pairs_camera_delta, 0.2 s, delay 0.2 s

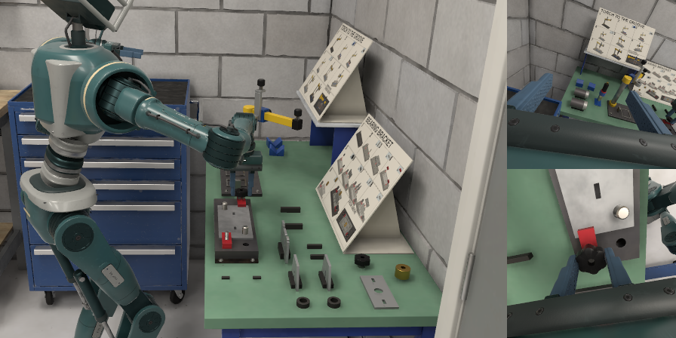R -36 66 1710, -5 93 36, -99 -1 -11, 39. L -419 -421 2118, 98 11 16, 12 29 -95, 110. Base. Camera 750, 4 -93 -36

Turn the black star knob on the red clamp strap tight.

R: position x=+0 y=+0 z=-1 rotation rx=-0.7 ry=-0.3 rz=+0.7 grip=+13 | L: position x=+0 y=+0 z=+0 | base forward=+0 left=+0 turn_left=+0.0
